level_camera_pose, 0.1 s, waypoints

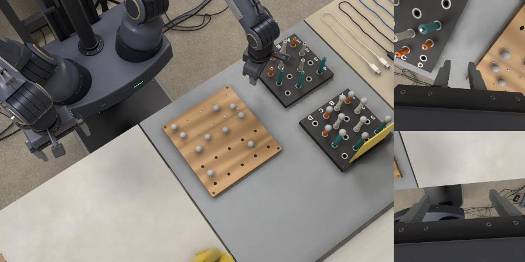R -381 1003 411, 0 100 0, -83 0 -56, 110. L 127 1173 693, 0 100 0, -51 0 -86, 32. Base. Camera 2063, -4 92 40, 100 5 0
R405751353500600500417500444110 L532793423500600500449500414032 B500500500

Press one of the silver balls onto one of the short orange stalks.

L523795415500600500449500414032
